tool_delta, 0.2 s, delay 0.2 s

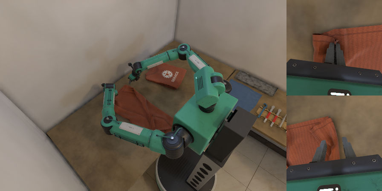R -138 1144 1074, -32 93 15, 64 10 76, 39. L -317 1217 926, -13 98 17, 82 1 57, 3. Base. Camera 1242, -3 78 62, 100 3 0

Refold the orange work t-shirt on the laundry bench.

R500500500 L513504485502504494499
